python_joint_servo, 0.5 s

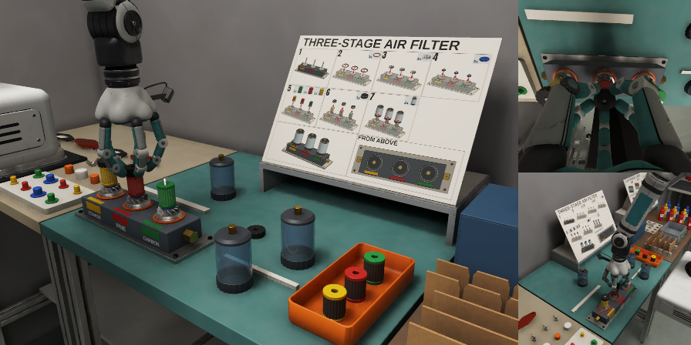R joints -13 19 141 0 21 156, 382 77 127, 0 0 -100, -79 -61 0, 34, tips 0 -25 145, 24 -8 145, 15 21 146, -15 20 146, -24 -8 145. Torso joints 804. Base. Camera -79 -615 391, 72 61 -33, 64 -77 -3
arm.servo_j([-0.233, 0.327, 2.453, -0.002, 0.361, 2.717])
arm.gripper.move(0.034)
arm.move_thumb(0.000, -0.025, 0.145)
arm.move_index(0.024, -0.008, 0.145)
arm.move_middle(0.015, 0.021, 0.146)
arm.move_ring(-0.015, 0.020, 0.146)
arm.move_little(-0.024, -0.008, 0.145)
torso.move(0.804)
base.move(0.000, 0.000, 0.000)

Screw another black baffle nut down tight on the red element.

arm.servo_j([-0.234, 0.328, 2.450, -0.006, 0.366, 1.704])
arm.gripper.move(0.040)
arm.move_thumb(0.000, -0.028, 0.146)
arm.move_index(0.027, -0.009, 0.146)
arm.move_middle(0.016, 0.023, 0.146)
arm.move_ring(-0.017, 0.023, 0.146)
arm.move_little(-0.027, -0.009, 0.147)
